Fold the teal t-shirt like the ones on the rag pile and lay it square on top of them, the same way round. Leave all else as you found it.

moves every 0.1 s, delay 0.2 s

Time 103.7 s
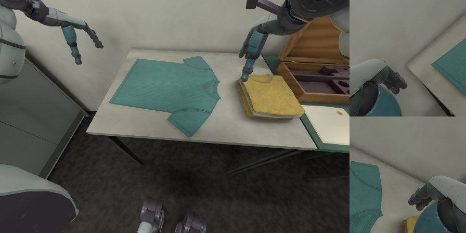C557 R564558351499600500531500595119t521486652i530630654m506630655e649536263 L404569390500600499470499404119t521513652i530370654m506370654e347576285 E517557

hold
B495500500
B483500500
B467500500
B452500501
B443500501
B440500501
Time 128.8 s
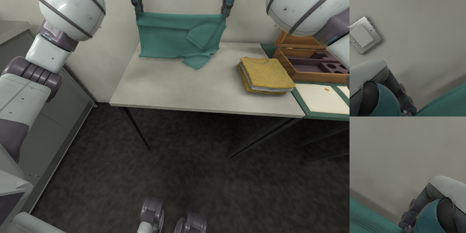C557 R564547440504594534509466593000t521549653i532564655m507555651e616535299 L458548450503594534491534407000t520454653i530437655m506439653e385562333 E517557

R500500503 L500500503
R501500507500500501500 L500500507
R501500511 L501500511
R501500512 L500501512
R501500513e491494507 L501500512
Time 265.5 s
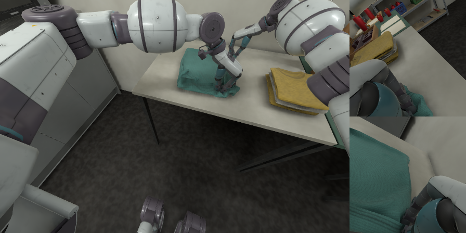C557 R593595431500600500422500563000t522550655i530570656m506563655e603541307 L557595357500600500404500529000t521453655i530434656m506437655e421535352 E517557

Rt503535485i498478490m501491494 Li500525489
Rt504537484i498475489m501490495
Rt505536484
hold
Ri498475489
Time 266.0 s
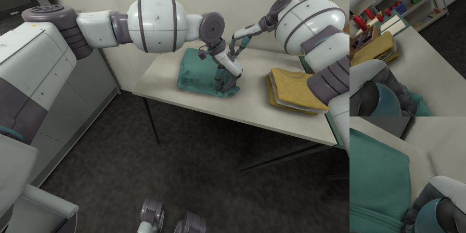C557 R593595431500600500422500563000t519552654i526569656m506559653e603541307 L557595357500600500404500529000t520452654i528434656m506438654e421535352 E517557

hold
hold
hold
R500497500e503495499 L500497499500498500500
R500494500500501500500 L499493499500496500500e497492500
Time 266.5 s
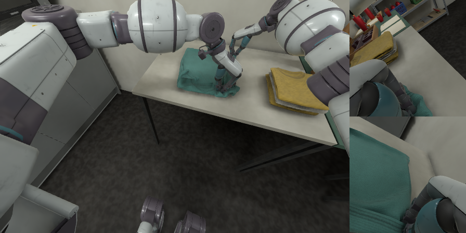C557 R593595431500600500422500563000t519554654i529568656m506560654e603541307 L557595357500600500404500529000t521452654i529434656m506438654e421535352 E517557

R500489499500502500500 L498490498500495500500e494489499
R499488499500503500500 L498487498500494500500e494488499
R499487499500503500500 L498488498500493500500e494489499
R499488499500503500500 L498487499499493500500e494489499
R500486500500503501500 L498486498499493499500
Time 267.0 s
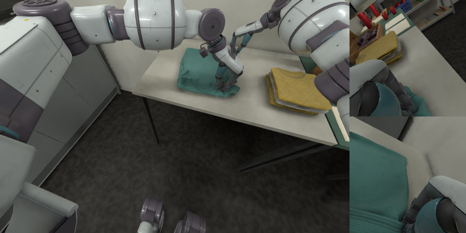C557 R593591431500600500424500565000t519554654i529568656m506560654e606538306 L556591356500600500403500522000t521451654i529434656m506438654e420531351 E517557

R499487499 L498487498500493499500
R499487499500502500500 L498487498500493500500
R499488499500503500500 L498488498500494500500
R501489500 L498489498500495500500
R501492500500502500500 L498491499500495500500
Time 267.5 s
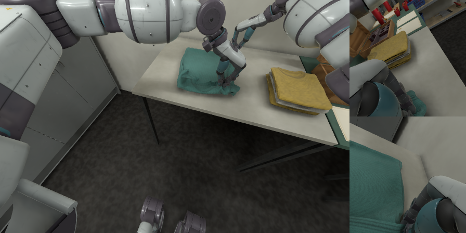C557 R593584431500600500427500568000t519554654i529568656m506560654e609535304 L555584356501600500400501510000t521451654i529434656m506438654e417526351 E517557

R499495500
hold
R500500500
L500500500
hold
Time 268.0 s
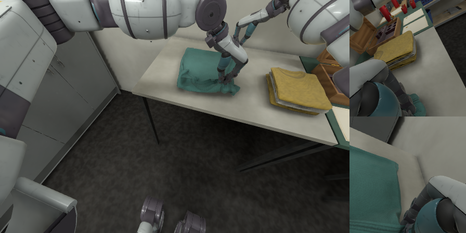C557 R593580431500600500429500571000t519554654i529569656m506560654e611534303 L555580355501600500400501503000t520451654i529434656m506438654e415523350 E517557

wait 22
R500495500500501500500 L498496501500499500500
R500491500500502500500 L496491502500497500500
R500486500500503500500 L495487503500496500500e496490498
R500486499500504500500 L494487503500497500500e496489498
R500485500500504500500 L493486504500497500500
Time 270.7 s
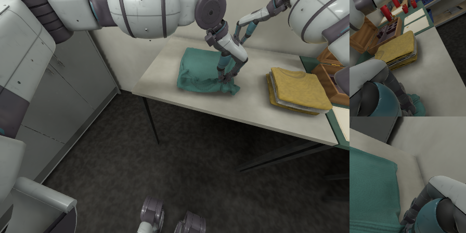C557 R593579431500600500430500571000t519554654i529569656m506560654e611533303 L554579355501600499400501502000t520452654i529435656m506438654e414522350 E517557

R501486500500504500500 L492486505500496500500
R500483500500504500500 L492484506500496500500
R500482499500505500500e505489496 L492484505500496501500
R500481499500505500500e504487497 L491483504500496501500
R500480500500504500500e502487497 L490482505501496500500
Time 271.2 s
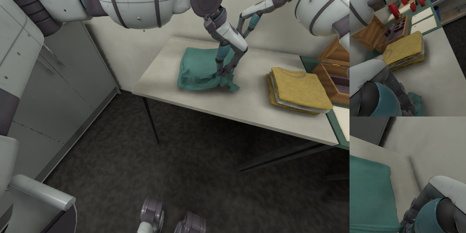C557 R593572430500600500434500576000t519554654i529569656m506560654e613529302 L551572357501600500400501496000t520452654i529435656m506438654e411517348 E517557

R499481500500504500500 L488482506500496500500
R499480500500505500500 L488481508500495500500
R500478500500505500500 L488480508500495500500
R500477499500505500500 L488480508500495500500
R500476499500506500500 L486478508500495500500
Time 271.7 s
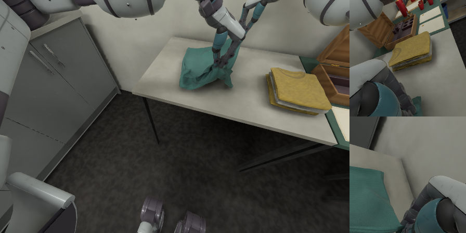C557 R592561430500600500442500581000t520554654i529569656m506560654e615524300 L545563361500600500401500487000t520452654i529435656m506438654e406513346 E517557

R500476499501507500500 L485478509500494501500e489486493
R501475498501508500500 L484477510501493500500
R501474497501509501500 L484476512501491499500
R502472497502510501500e510483490 L483476514501491499500
R501471497502511500500 L482474517501490499500
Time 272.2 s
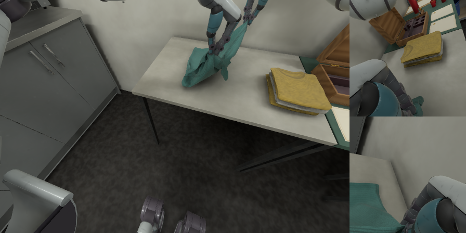C557 R593550430500600501451499587000t520554654i529569656m506559654e617519298 L538552365500600500403500477000t520452654i529435655m506438654e400508343 E517557

R503470495502511500500 L481473519501490498500e486490491
R503469495502511501500 L481472520501490498500e485488490
R504469494502511501500 L481473522501491498500e488488491
R504470493502511500500 L481473523501490499500
R504469493502511500500 L482473524501490499500
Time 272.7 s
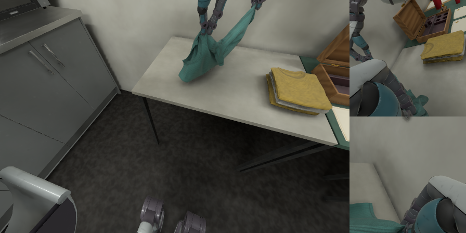C557 R594534428499600504468496595000t520554654i529569656m506559654e621509294 L529539374503600502408504461000t520452654i529435655m506438654e393503339 E517557

R503471493501511501500 L482474523501490499500
R503470494501511501500 L483475524501490498500
R502472494502511500500 L484476523501490498500
R502473494502511500500e502481491 L486477522501490499500e498488495
R501474494502510500500 L488477520502490499500
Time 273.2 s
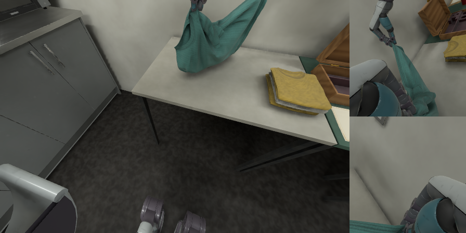C557 R595520425499600507487493599000t520554654i529569656m506559654e624501289 L520526386506600504416507446000t520452654i529435655m506438654e389499336 E517557

R501474493502510499500 L490478520503490499500
R500476493503510499500 L490480520503490498500
R499477493503509499500 L490481521503490498500
R499477493503509499500 L491482520503490499500
R498477492502509499500e498482493 L492481520503490499500
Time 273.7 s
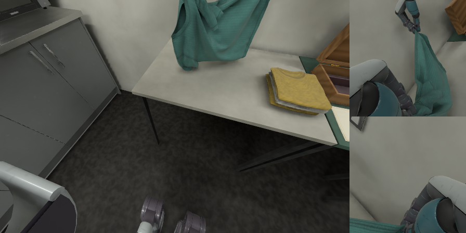C557 R596506422501599511506489599000t520554654i529569656m506559654e624493286 L514514397508599508427511432000t520452654i529435655m506438654e388495334 E517557

R498478492503509499500 L493481520503490499500
R498478491503509499500 L493482521503491499500
R498480491502509499500 L494484520503491499500
R498481492502508499500 L496485521502491498500e508502505
R497482492502508499500 L497485520502491498500
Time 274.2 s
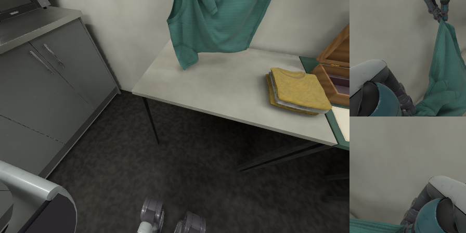C557 R595496419504599515519484597000t520554654i529569656m506559654e624485282 L510506407508599513439515422000t520452654i529435655m506438654e390491334 E517557

R497483492502508499500 L496487520503491499500
R496483492502508499500 L497486519503491499500
R496483491502508499500 L498487518503492499500
R496484491502507499500 L498488518502492499500
R497486492502507499500 L498489518502492499500
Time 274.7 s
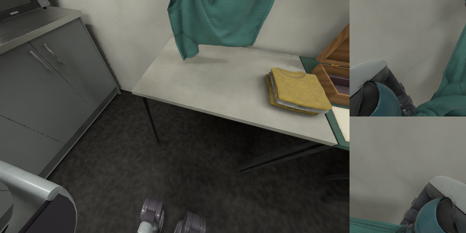C557 R594487414508598518533480592000t520554654i529569656m506559654e623480280 L508498418508598517452519415000t520452654i529435655m506438654e395490336 E517557

R496486492502507499500e498499500 L500490517502493499500
R496487493502506500500 L500490516503493499500
R497489493502506500500 L500491515503494499500
R497489493501506499500 L500491514502494499500
R496490494501505499500e496498502 L501493512502495500500e510492501
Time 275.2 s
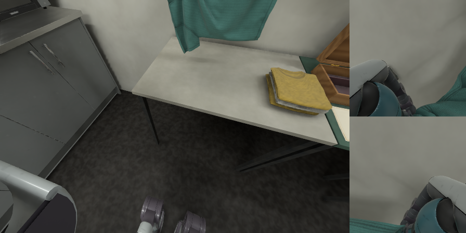C557 R592478410511597521545476586000t520554654i528569656m506559654e622477279 L507492428508597522465523409000t520452654i529435655m506438654e400487337 E517557

R497493496e498501503 L500496508501496500500
L500499504
R501500500500501500500
hold
hold
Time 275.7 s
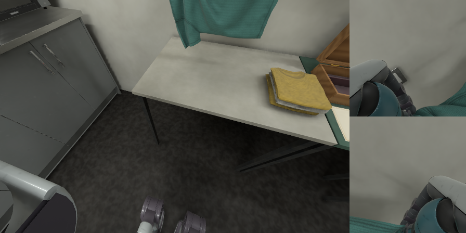C557 R591474408513597522550474583000t520554654i528569656m506559654e621476279 L507489433507597524472525407000t520451654i529435655m506438654e404484338 E517557

hold
E499498
E488481
E470453
E453426
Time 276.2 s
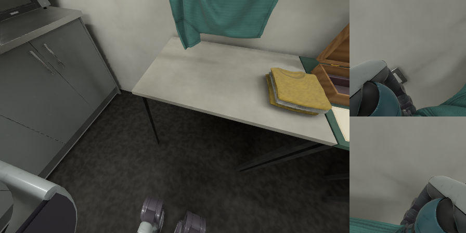C557 R591474408513597522551474582000t520554654i528569656m506559654e621476280 L507489433507597525472526407000t520451654i529435655m506438654e404484338 E517557

E446416
E455431
hold
hold
hold
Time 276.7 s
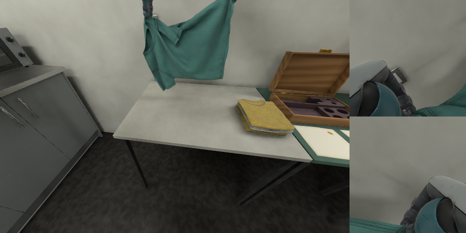C539 R556479417509597524533474591000t520554654i528569656m506559654e610481297 L468494425502597525491526404000t520451654i529435655m506438654e386489311 E506539

hold
hold
hold
hold
hold
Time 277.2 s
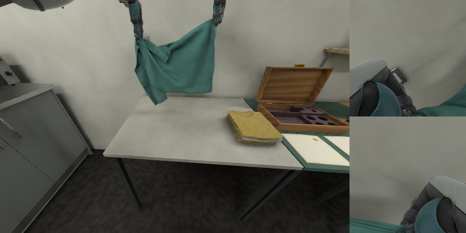C535 R547480419508597525529474592000t520554654i528569656m506559654e607482301 L460495423501597526496526403000t520451654i529435655m506438654e383490305 E503535

R502501501 L498500501501500500500
R503501502501500499500 L496501502
R505501503502500499500 L493502503502500500500
R505501503502500499500 L492502504502500499500
R506502504502500500500 L491502504503500499500
R506501504503500500500 L491502505
R507501504503500499500 L491503505503500500500
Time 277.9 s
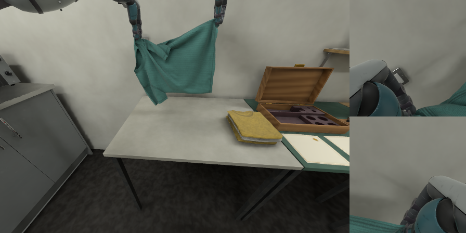C535 R549481420509596526529472592000t520554654i528569656m506559654e608483301 L457496424501596528496528404000t520451654i529435655m506438654e381492305 E503535

R507501504502500499500 L492502505503500500500
R506502504502500499500 L492502504503500500500
R506501504 L492502504502500500500
R505501503502500499500 L492502503502500500500
R504501502502500500500 L494502503
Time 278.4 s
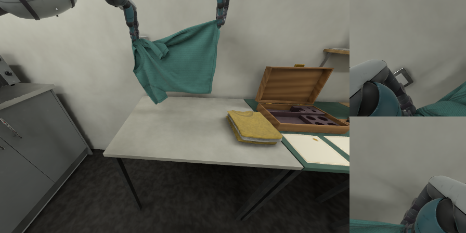C535 R552481422510595530528468590000t520554654i528569656m506559654e610484301 L453497427502595532496532405000t520451654i529435655m506438654e378494304 E503535

R502501501 L496501502
hold
hold
hold
hold
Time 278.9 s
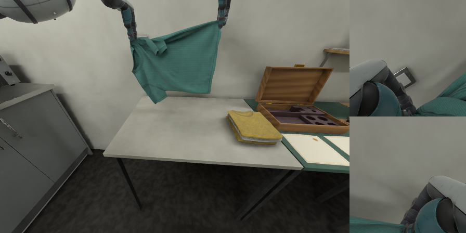C535 R554482423510594532528466590000t520553654i528569656m506559654e611485300 L450498428502594534495534406000t520451654i529435655m506438654e376496303 E503535

hold
hold
hold
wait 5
R501500508501500499500 L500500507501500500500
R501500515502499499500 L500500515502500500500e507499505
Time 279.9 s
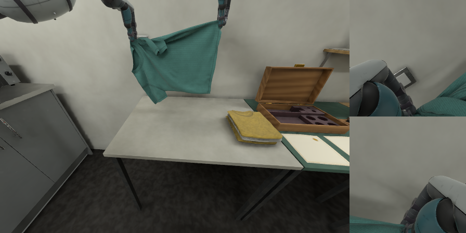C535 R554482423510594532528466590000t520553654i528569656m506559654e611485300 L451498428502594534496534406000t520451654i529435655m506438654e376496303 E503535

R500501520 L501502520502500500500e510498507
R501502521502499500500 L500502521502499500500
R500501521503498500500e492501505 L500502520503499500500
R500501520503498499500 L500501520503500500500
R500500519503498499500 L500501520503500500500
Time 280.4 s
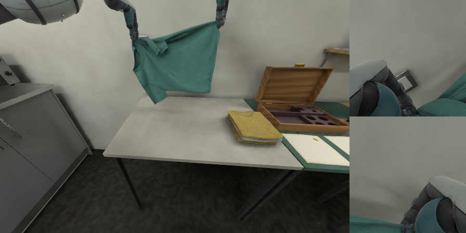C535 R554482431511593535527464589000t520553654i528569656m506559654e608486303 L451498436502593536496536407000t520451654i529435655m506438654e380495305 E503535

R500501520503498499500 L500502520503500500500
R501502521504498500500 L501504520504500500500
R501503520504498500500 L500504520504500500500
R501503519504498499500 L500503519e509502506
R500503518503498499500 L501503518503500500500e509500505
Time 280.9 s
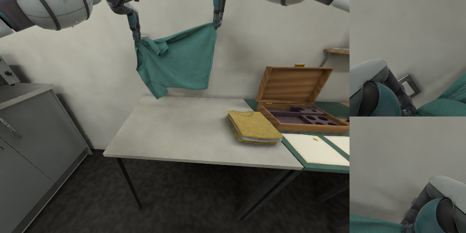C535 R554483442510591539523459588000t520553654i528569656m506559654e603488307 L451499446502591541496541409000t520451654i529435655m506438654e385497310 E503535

R500503518503498499500 L500504518
R501505518 L499506518503499500500
R501506519502500500500 L501507519
R501508519502500500500e489503506 L501507519502500500500
R501508517 L501508517502500500500
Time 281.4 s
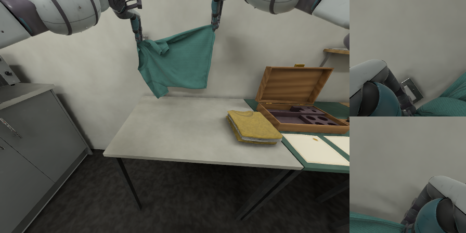C535 R555485451510590543520456588000t520553654i528569656m506559654e598490310 L451501456502590544496544410000t520451654i529435655m506438654e391499314 E503535

R501508514502500499500 L501509514502500500500
R500509510502500500500 L500510510502500500500
R500510506502500500500 L499509507
R501511500 L500510500
R500510494500500500500 L501511494500500500500
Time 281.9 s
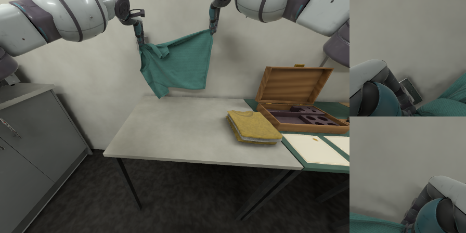C535 R555489459511589545520454586000t520553654i528569656m506559654e593493313 L452506463502589546496546412000t520451654i529435655m506438654e396502318 E503535

R500510487499500500500 L500511487499500500500
R499511483498500500500 L499511483498500500500
R500513479498500501500e522502491 L498512479498500500500e481501490
R499513477498500501500e522501490 L499513477498500500500e479501488
R500513475498500501500e523502489 L499513476498500500500e479502488
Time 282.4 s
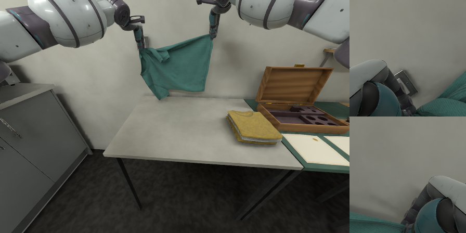C535 R555495455511589545520454587000t520553654i528569656m506559654e599496312 L452511460502589546496546411000t520451654i529435655m506438654e391504316 E503535

R499514475497500501500 L499514476497500500500e481503488
R499515476497500501500 L499516477497500500500
R499516477497500501500 L499516477497500500500
R499517477496500500500 L499517477496500500500
R499518477496500500500 L499517477496500500500
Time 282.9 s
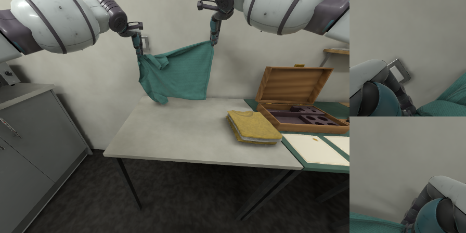C535 R554502442510590542520457588000t520553654i528569656m506559654e610497307 L451519447502590543496543410000t520451654i529435655m506438654e381506310 E503535

R500519476496500501500 L499519476496500500500
R499520475496500501500e517504490 L499519475496500500500e485504488
R500520474496500501500e516503490 L499519475496500500500e485503488
R499519474496500501500e515504490 L499519475497500500500e485504489
R499520474496500501500e515506491 L498521474496500500500e486506489
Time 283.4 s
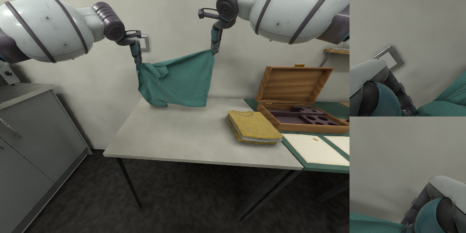C535 R554512429509592537521462590000t520553654i528569656m506559654e619500302 L450528434502593538496538407000t520451654i529435655m506438654e372509305 E503535

R499522474496500501500e514506491 L499522474496500500500e486506489
R499523474496500501500 L499523474496501500500e487505489
R500524473496500501500 L499524474496500500500
R499524473496500501500 L499523474496500500500
R499524473496500501500 L499524473496500500500
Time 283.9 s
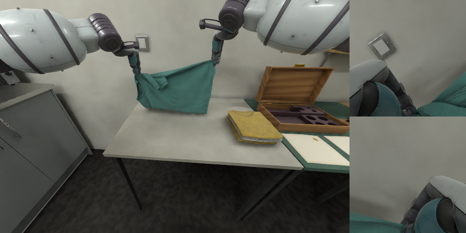C535 R553523416507594532521467592000t520554654i528569656m506559654e627503297 L450540421502594533496533406000t520451654i529435655m506438654e365512299 E503535

R499524475496500500500 L499524474496500501500
R500523475496500500500e510505492 L498524475496500501500
R499522476496500501500 L499522477496500500500
R500520478496500501500 L499521478496500500500e491505491
R499520479496500501500 L500519479496500500500e492502491
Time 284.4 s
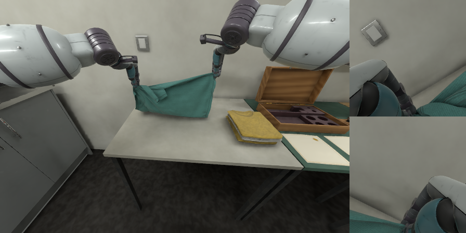C535 R553535402507596527521472594000t520554654i528569656m506559654e634508292 L449551407501596527496528404000t520451654i529435655m506438654e358516293 E503535

R499519481496500501500 L500519481497500500500
R500520481 L499520482497500500500
R500516483497500500500 L499517483497500500500
R499517483497500500500 L499516483497500500500
R499516483497500501500 L499516484497500500500
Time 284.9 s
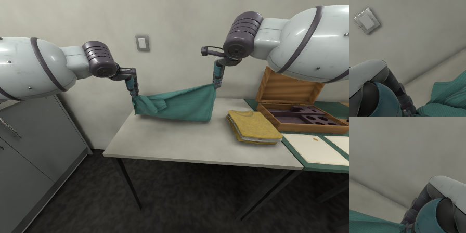C535 R552545392505597522522477595000t520554654i528569656m506559654e639511288 L449561397501597523496523403000t520451654i529435655m506438654e354519289 E503535

R500515485e504501495 L499516485497500500500
R500514486497500500500e505501495 L500515486
R499514487497500500500e503502497 L499514487498500500500
R499513487 L499513487497500501500e497500496
R500512488498500501500 L499512488
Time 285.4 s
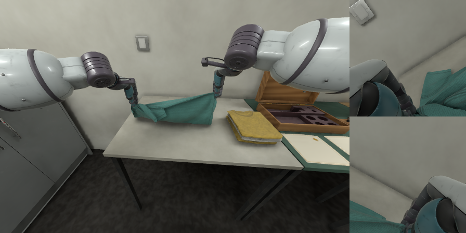C535 R552553384505598518522482596000t520554654i528569656m506559654e642514286 L448569389501598519496519402000t520451654i529435655m506438654e351522286 E503535

R500511489498500501500 L501510489498500500500
R500512490 L500512490497500500500
R499510492498500500500 L500510492
R500506495 L499507495
R500502498
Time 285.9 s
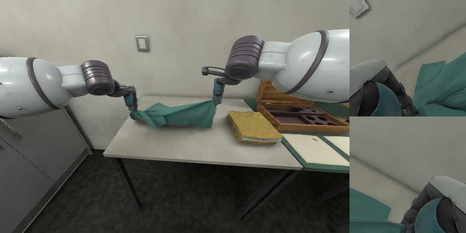C535 R551559379504599515522484596000t520554654i529569656m506559654e644516284 L448576383500599515496515401000t520451654i529435655m506438654e350524284 E503535

hold
hold
hold
hold
hold
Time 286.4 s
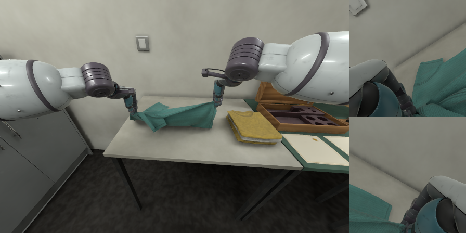C535 R551560378504599514522486597000t520554654i528569656m506559654e644517284 L448577382500599515496515401000t520451654i529435655m506438654e349525283 E503535

hold
hold
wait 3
R500501495499500500500 L500501495499500500500
R500502491498500500500 L500501490498500500500
R500504488498500501500 L499502486498500500500
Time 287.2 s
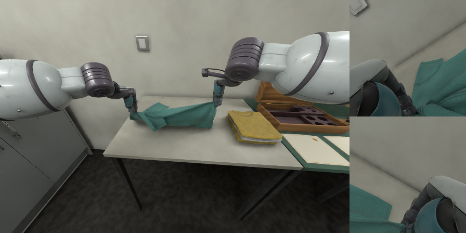C535 R551560377504599514522486597000t520554654i529569656m506559654e644517284 L448577382500599514496514401000t520451654i529435655m506438654e349525283 E503535

R500505488498500501500 L499502486498500500500
R500507487497500501500 L499505486497501500500
R499508488497500500500 L500506488497501500500
R499510487497500500500 L499508490497500500500e498499497
R499512487497500500500e503502497 L500508491497500500500e499498498
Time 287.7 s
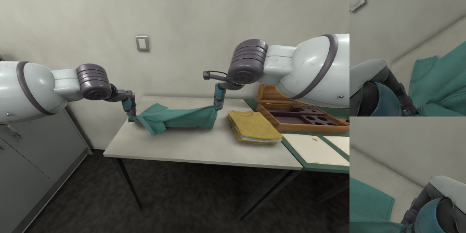C535 R551562372502599511522489597000t520554654i529569656m506559654e646518282 L448578376501599511495511401000t520451654i529435655m506438654e348525281 E503535

R500514488496500501500 L500510493497500500500
R500514488496500501500 L500511496
R500519488496500501500 L499517498
R500520490496500501500 L500519499
R500520491496500501500 L500520498
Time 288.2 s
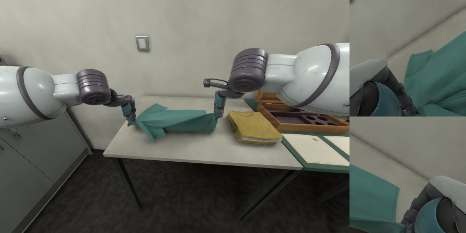C535 R551569365501600505522495597000t520554654i529569656m506559654e647520281 L447583372501600507495507400000t520451654i529435655m506438654e347526280 E503535

R500518492497500501500 L500518498
R500515493e503503497 L499515498502500500500
R500513493499500500500 L500513497503500500500
R500511493 L500512497503500500500
R500510494 L500511497502500500500
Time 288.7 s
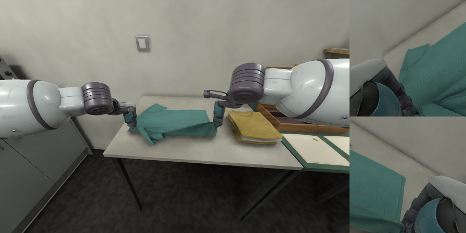C535 R551579360500600500522500598000t520554654i529569656m506559654e649524280 L447593371501600508495508400000t520451654i529435655m506438654e346530279 E503535

R500509496 L500510498502500500500
R501507497 L500508498502500500500
R501506497 L500506499502500500500e498501498
R501504498 L500505499502500500500e498501498
R500503499 L500504499e499500499
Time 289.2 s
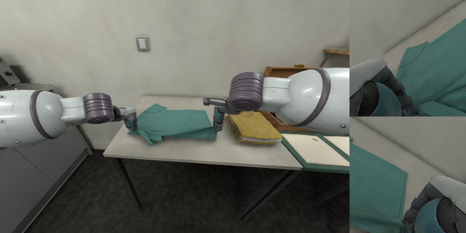C535 R551583358500600500522500598000t520554654i529569656m506559654e649526279 L447598370501599512495512401000t520451654i529435655m506438654e346533278 E503535

hold
hold
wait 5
Lt504473489i500515493m501505496
Lt503497496i501494499m500489499
Lt501518499i500481499m500477500
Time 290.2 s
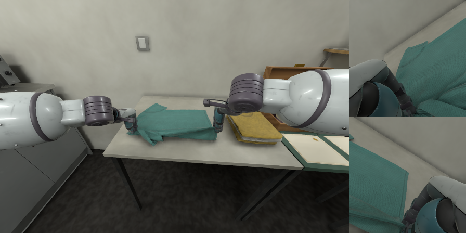C535 R551584357500600500522500598000t520554654i529569656m506559654e650526279 L447598369501599513495513401000t520451654i529435655m506438654e345532278 E503535

Lt501524500i499478500
Lt500524501i499479500m500483501
Lt500510500i500491500
hold
Lt500499500m500499500
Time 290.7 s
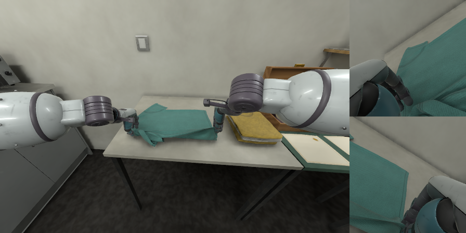C535 R551584358500600500522500598000t520554654i529569656m506559654e650526279 L447598369501599513495513401036t521471654i530414655m506415654e345532278 E503535

Li500501500
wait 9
L500497500
L500494500
L500491500
L500490499499500500500
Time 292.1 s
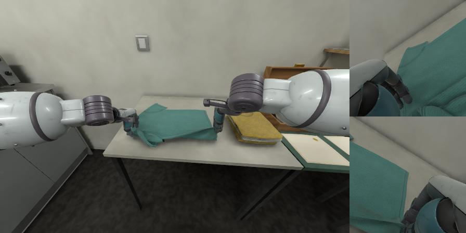C535 R551584357500600500522500598000t520554654i529569656m506559654e650526279 L447598369501599513495513401041t521473653i530412655m506411654e345532278 E503535

L500489499
L500488499498500500500
L500487499
L500487499499500500500
L501487499498501500500
